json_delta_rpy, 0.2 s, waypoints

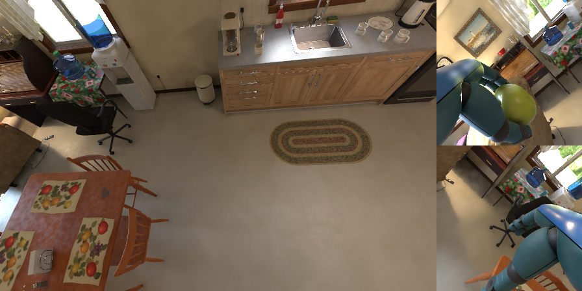R 558 -295 1248, 0 0 -100, 100 0 0, 96, tips 15 -12 123, 21 106 124, 4 106 125. L 572 147 1301, 42 0 -91, -91 0 -42, 56, tips 16 -10 124, 21 -80 125, 5 -81 125. Base. Camera 332 -2504 2206, 45 11 -88, 0 -99 -12

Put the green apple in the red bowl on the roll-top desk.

{"right": {"position": {"x": -1.4, "y": 0.8, "z": 1.0}, "rotation": {"roll": -0.1, "pitch": -0.1, "yaw": 0.0}}, "left": {"position": {"x": -1.6, "y": 0.9, "z": 1.0}, "rotation": {"roll": -0.1, "pitch": -0.1, "yaw": 0.0}, "grip": 0.43, "thumb": {"thumb_x": 0.7, "thumb_y": -23.0, "thumb_z": -3.0}, "index": {"index_x": -0.6, "index_y": 12.9, "index_z": -1.2}, "middle": {"middle_x": 0.6, "middle_y": 7.9, "middle_z": -1.0}}, "base": {"forward": 3.9, "left": -0.1, "turn_left": -0.5}}
